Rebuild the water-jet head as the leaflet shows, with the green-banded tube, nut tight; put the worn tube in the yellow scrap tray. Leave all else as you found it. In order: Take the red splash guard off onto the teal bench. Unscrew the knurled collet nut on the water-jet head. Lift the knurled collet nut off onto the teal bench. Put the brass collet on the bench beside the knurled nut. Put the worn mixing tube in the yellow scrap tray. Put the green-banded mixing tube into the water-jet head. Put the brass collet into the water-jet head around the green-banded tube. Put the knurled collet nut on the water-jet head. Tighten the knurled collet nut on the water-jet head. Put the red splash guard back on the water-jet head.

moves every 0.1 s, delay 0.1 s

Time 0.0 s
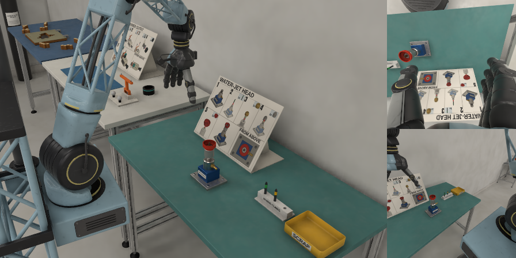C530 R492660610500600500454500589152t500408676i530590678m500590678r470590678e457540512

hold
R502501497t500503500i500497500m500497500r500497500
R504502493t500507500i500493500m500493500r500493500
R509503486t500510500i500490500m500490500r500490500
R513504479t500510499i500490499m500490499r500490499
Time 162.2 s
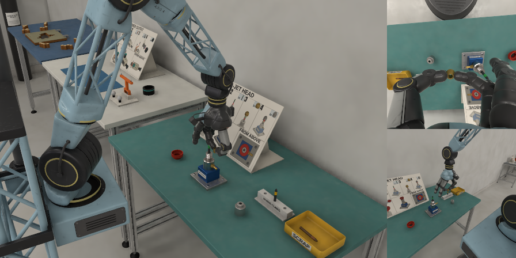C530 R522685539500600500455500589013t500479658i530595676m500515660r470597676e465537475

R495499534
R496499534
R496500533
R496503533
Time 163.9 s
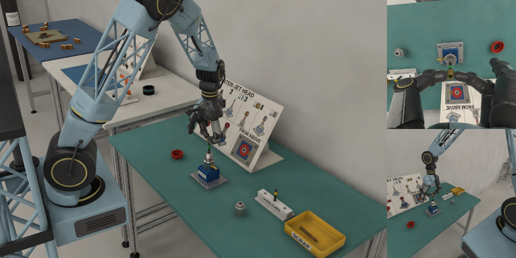C530 R518693567500600500454500589013t500479658i530595676m500515660r470597676e480545491

R500503499
R500503500
R500503500
R501503500
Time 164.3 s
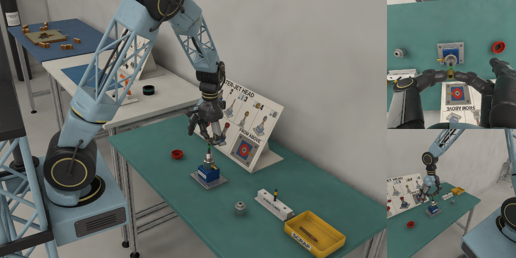C530 R518694567500600500454500589013t500479658i530595676m500515660r470597676e481546491

R500503500
R500503500
R500503500
R501503500
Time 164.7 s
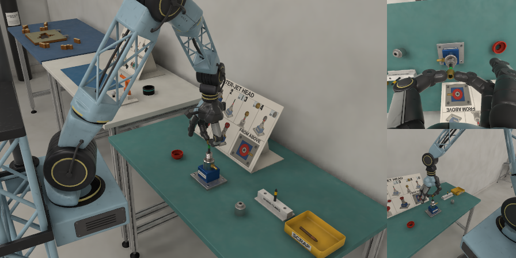C530 R518696567500600500454500589013t500479658i530595676m500515660r470597676e481546492

R500503500
R500504500
R500505499
R500505499
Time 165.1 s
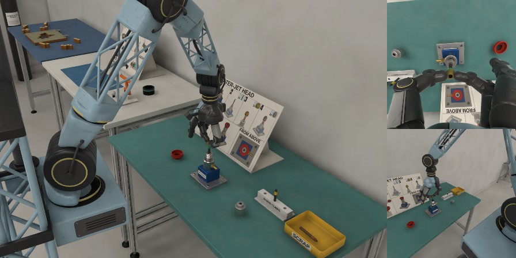C530 R518697567500600500454500589013t500479658i530595676m500515660r470597676e482547492

R500504500
hold
hold
hold
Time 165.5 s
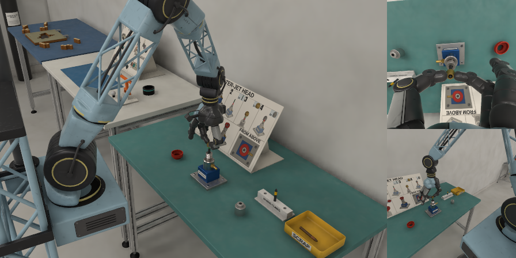C530 R518698567500600500454500589013t500479658i530595676m500515660r470597676e483547493

R500501500
R499502500
R499504500
R499504500
R500506500
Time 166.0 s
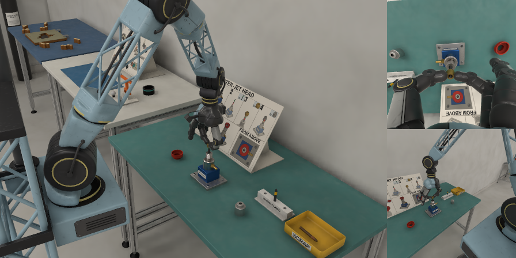C530 R518700567500600500455500589013t500479658i530595676m500515660r470597676e484548493

R500507499
R499508499
R499508500
R500508500
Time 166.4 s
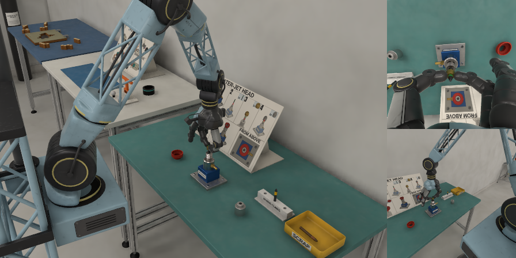C530 R518703567500600500454500589013t500479658i530595676m500515660r470597676e485549495

R500507500
R500506500
R499505500
R500503499
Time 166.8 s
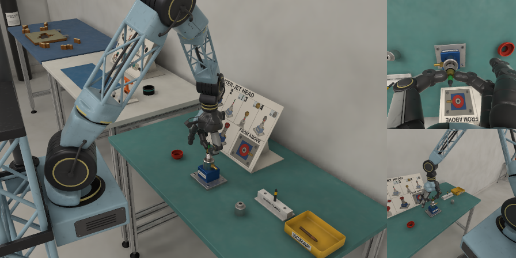C530 R518706567500600500455500589013t500479658i530595676m500515660r470597676e487550496

R501502499
hold
hold
R500501500t500504498m500494497r500499500
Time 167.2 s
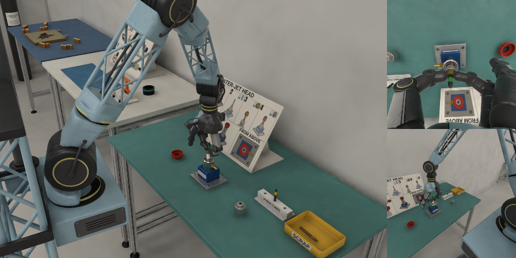C530 R518706567500600500455500589014t500478658i530595676m500516660r470597676e487551496

Rt500501500m500499500r500499500
Rt500499500m500501500r500501500
Rr500501500
Rt500498500m500501500
Rt500498500m500502500
Rt500494500i500502499m500506500r500502499
Rt500490501i500514492m500511500r500514492
Rt500492500i500520489r500520487
Rt500497500i500518490r500519487
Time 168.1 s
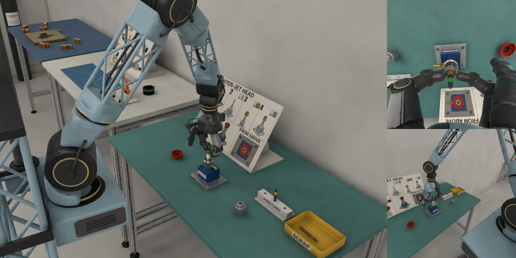C530 R518706567500600500454500589030t500471658i530603672m500524660r470606671e487551496

Ri500513491r500513490
Rt500501500i500510492r500508493
Ri500508494r500505496
hold
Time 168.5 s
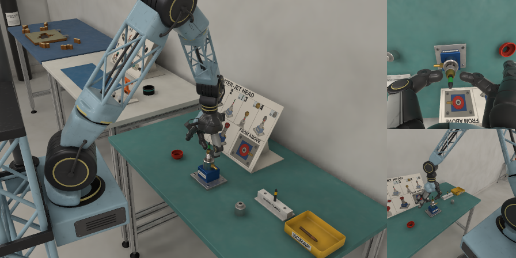C530 R518706567500600500454500589035t500470658i530621660m500528660r470622659e487551496

Ri500502498r500501499
hold
Ri500503497r500501499
R500496500r500504496
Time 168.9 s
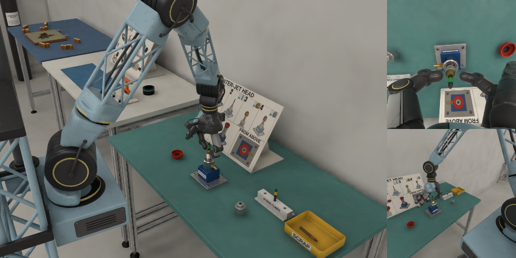C530 R518706567500600500454500589034t500470658i530622660m500528660r470621660e487551496

R500491499
R499482499
R498474499r500504496
R499467499e484487485
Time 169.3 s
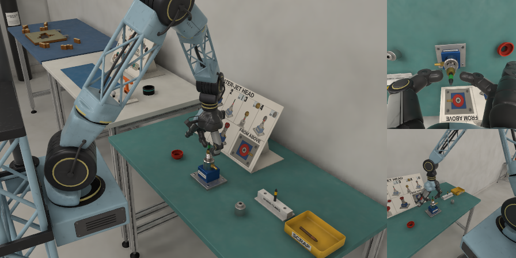C530 R518701567500600500454500589034t500470658i530622659m500528660r470622660e483547493

R502460497
R508462489
R513469477
R518482468
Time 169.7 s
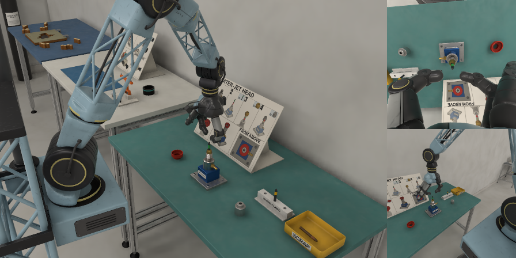C530 R519686563500600500454500589034t500470658i530622659m500528660r470622660e474541485

R521495463
R522504462
R522505461
R521504459
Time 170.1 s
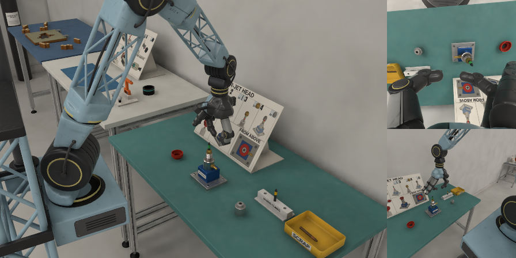C530 R528684548500600500454499589034t500470658i530622659m500528660r470622660e473540477

R520505459
R520506460
R522506460
R522510461
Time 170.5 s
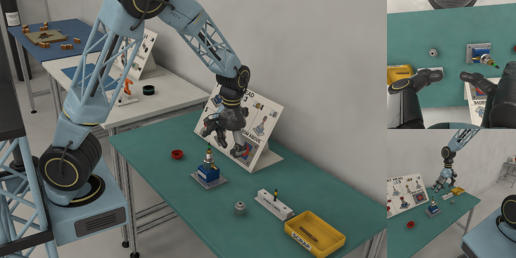C530 R536686531499600500454499589034t500470658i530622659m500528660r470622660e474540471

R520518463e515509483
R516528471
R510537482
R504542493
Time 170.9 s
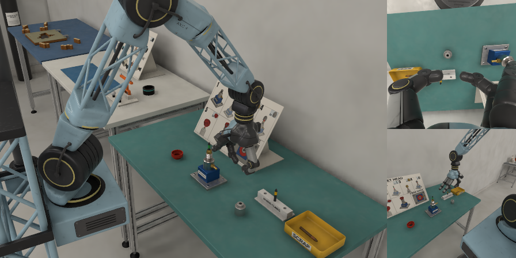C530 R544695517499600500454499589034t500470658i530622659m500528660r470622660e482545465

R500545498
R498542500
R498536501
R499527501
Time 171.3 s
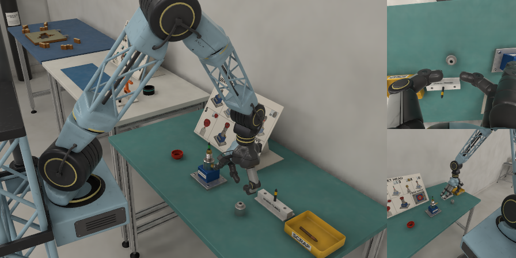C530 R544713516499600500455500589034t500470658i530622659m500528660r470622660e494553468

R500518500
R500509500
R500503500
hold
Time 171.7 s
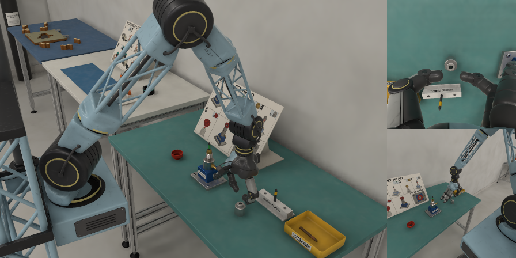C530 R544720516499600500454500589034t500470658i530622659m500528660r470622660e497555470

hold
Rt500498503m500502503
Rt500486513m500515513
Rt500463520m500538519
Rt500451516m500547514
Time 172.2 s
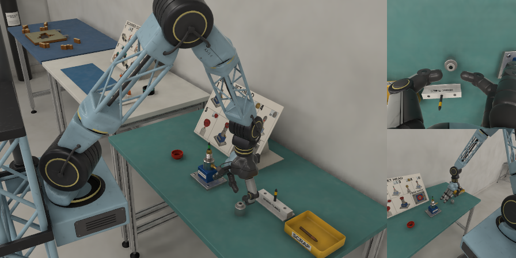C530 R544720516500600500454500589043t500466662i530622659m500533665r470622660e497555470

Rt500454505m500539505r500503497
Rm500524499
Rt500485497m500513498
hold
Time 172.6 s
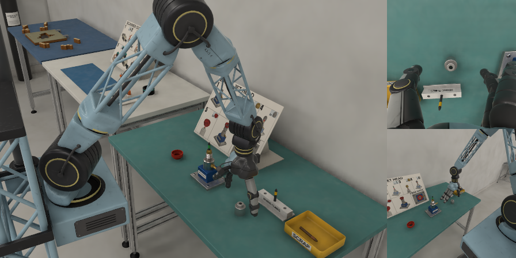C530 R544720516500600500454500589152t500411677i530622659m500586679r470621660e497555470

Rr500503497
Rt500503500i500502498m500496500r500504497
R500502500t500507500m500492500
R500504500t500509500m500490500
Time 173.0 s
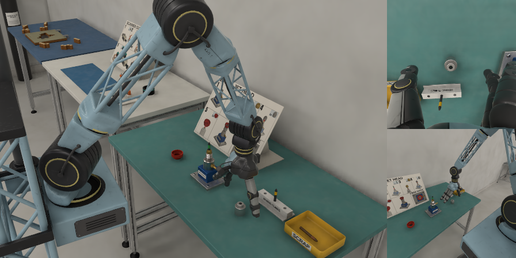C530 R544720516500600500454500589152t500409676i530622659m500588678r470621660e497555470

R501505500t500510499i500503497m500490499
R501506500t500509499m500490499
R500508499t500508500m500490500
R500509499t500507500m500490500
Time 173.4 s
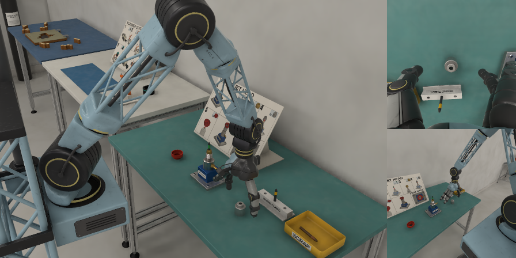C530 R545722516500600500454500589127t500422676i530621660m500573678r470624657e499557471

R500509499t500507500m500490500
R500509500t500507499m500489500
R501509500t500508499m500489500
R501509500t500508499m500489500
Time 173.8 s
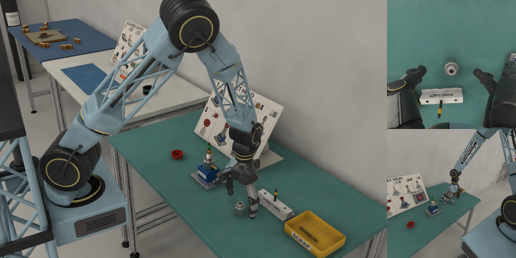C530 R545726516500600500454500589106t500430676i530621661m500560678r470625657e502559472

R500509500t500508500m500489500
R500509500t500509500m500489500
R500508500t500509500m500489500
R500508499t500510500m500495500
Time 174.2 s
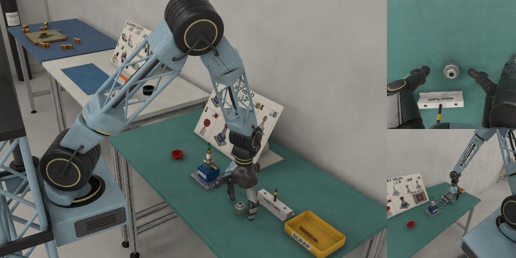C530 R545730516500600500454500589087t500438676i530621661m500548678r470625657e504561473

R500507499t500510500m500495500
R500505500t500509500
R500503500t500510500
Rt500502500m500496500
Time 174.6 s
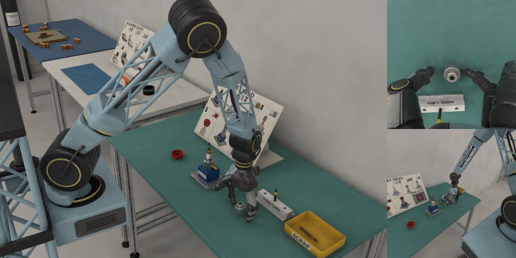C530 R545732516500600500454500589067t500450676i530621661m500541678r470625657e506563474

Rt500510499i500501499m500482497r500496504
R500500500t500502500i500504496m500500501r500500499
Rm500503500r500501499
Rt500501500m500509501
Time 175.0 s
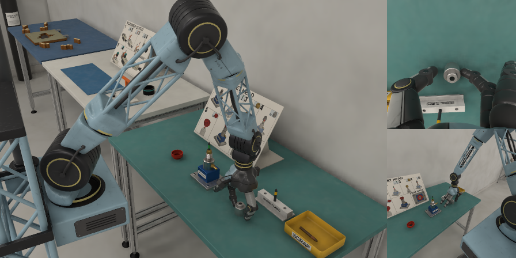C530 R545733516500600500454500589053t500457675i530620661m500533678r470623659e506563474

Rt500502500i500503497
hold
R500500501i500503497
Ri500503497
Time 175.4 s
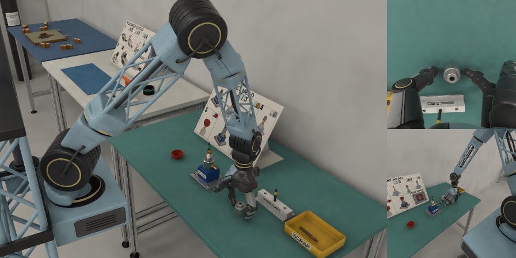C530 R545733516500600500454500589058t500458676i530618662m500539678r470625657e506563474

Ri500503497
Ri500503497
hold
Ri500505496
hold
Rt500503500i500508493m500497500
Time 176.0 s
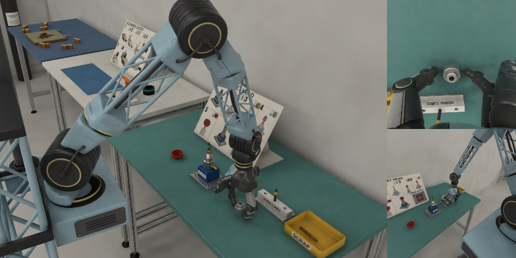C530 R545733516500600500454500589058t500458676i530616664m500539678r470625657e506563474

Rt500505500m500495500
Ri500504496m500495500
Rt500505500m500495500
Rt500505500m500495500
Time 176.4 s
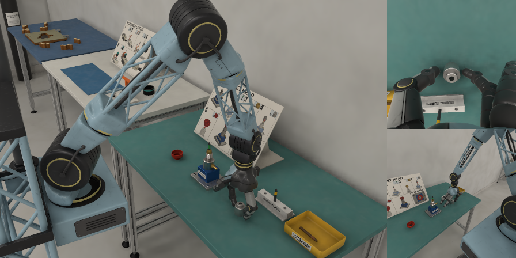C530 R545733516500600500454500589051t500461676i530621660m500535678r470625657e506563474

Rt500505500m500495500
Rt500505500m500495500
Rt500505500m500495500
Rt500505500m500495500
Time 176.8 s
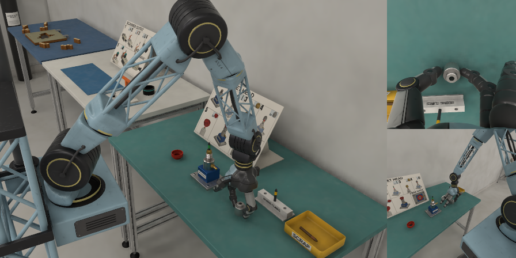C530 R545733516500600500454500589038t500467676i530621661m500529678r470625657e506563474

Rt500505500m500501500
Rt500499500m500499500
Rt500509497i500502498m500484495r500497503
Rt500519493i500499501m500468487r500493506
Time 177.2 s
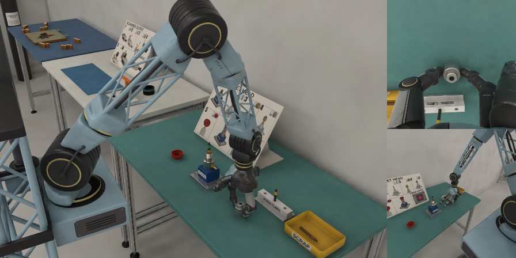C530 R545733516500600500454500589033t500470676i530620661m500527678r470625657e506563474

Rt500527489i500495504m500459480r500493506
Ri500493505m500461481r500492506
Ri500493505m500461481r500492506
Rt500526490i500492505r500492506
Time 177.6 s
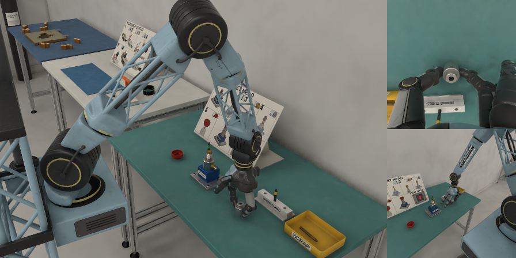C530 R545733516500600500454500589030t500472675i530613666m500525677r470616664e506563475

Ri500492505r500492505
Ri500492505r500492505
R499498500i500492504r500492505
R499496500i500494503r500492505
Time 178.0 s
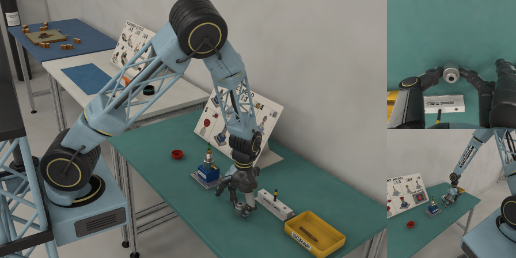C530 R545733516500600500454500589030t500472675i530604672m500525677r470606671e506563475

R500493500i500495502r500494503
R500489500i500495502r500497501
R500487500
R500486500i500497501r500497501
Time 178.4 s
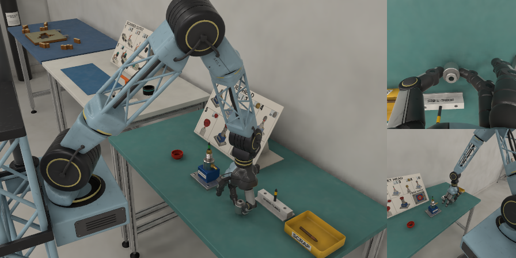C530 R545729516500600500454500589030t500472675i530596675m500525677r470599674e503560473

R501488500
R501492499i500499501r500496502
R500496500
R500498500
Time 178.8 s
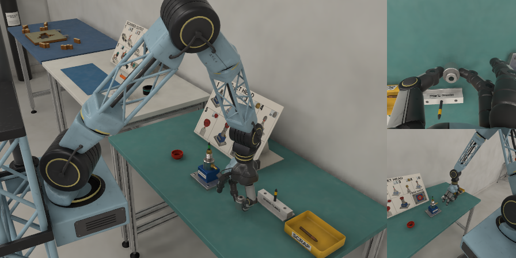C530 R545726516500600500455500589030t500472675i530595676m500525677r470595676e501558472

hold
hold
R500496500
R500491501
R499485501500497500500
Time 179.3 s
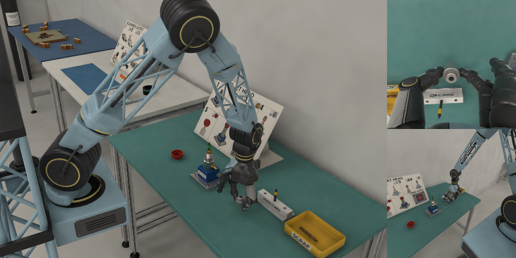C530 R545725516500600500454500589030t500472675i530595676m500525677r470594677e500558471

R499481500500493500500
R499477501500486500500
R499474502500480500500
R499472503500476500500
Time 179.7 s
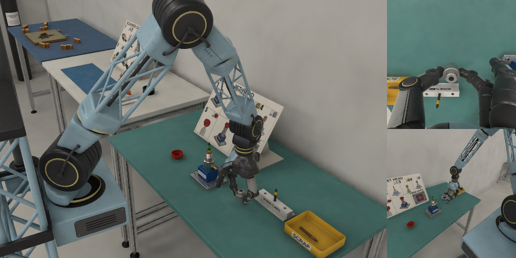C530 R545716516500600500442500581030t500472675i530595677m500525677r470594677e495553467

R499472502500476501500
R499473503500476501500
R498474504500476500500
R497474506500476500500
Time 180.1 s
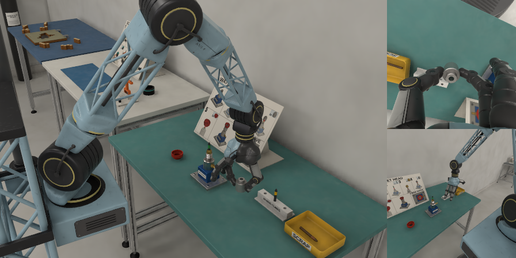C530 R544705518500600500417500556030t500472675i530595677m500525677r470594677e489550460

R496473508500476500500e490495486
R494475511500476501500
R492478513500476501500
R491482517500476500500
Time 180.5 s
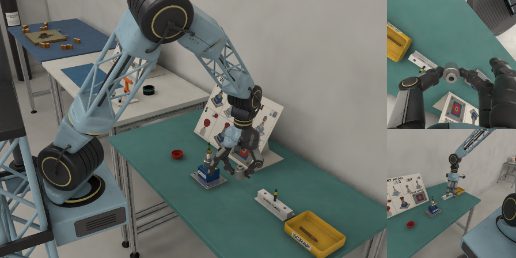C530 R542694521500600500403500524030t500472675i530595677m500525677r470594677e485548456

R491485520500475500500
R490489522500475500500
R488492523500476501500
R486493524501476501500
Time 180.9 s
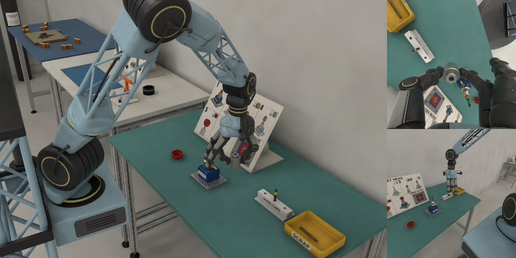C530 R538689529500600499400500492030t500472675i530595677m500525677r470594677e485548455

R487493523501476500500
R488494523500476500500
R487494524500476500500
R487495525500476500500
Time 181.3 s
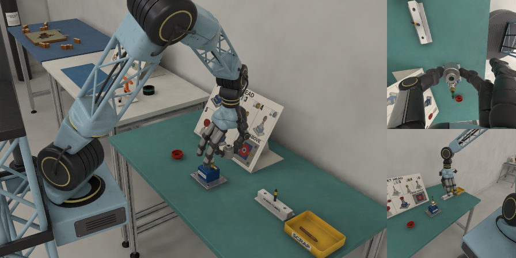C530 R532686540500600499411500454030t500472675i530595677m500525677r470594677e489550456

R487495524500476500500
R487497524500476500500
R488498525501476500500
R487499524501476501500
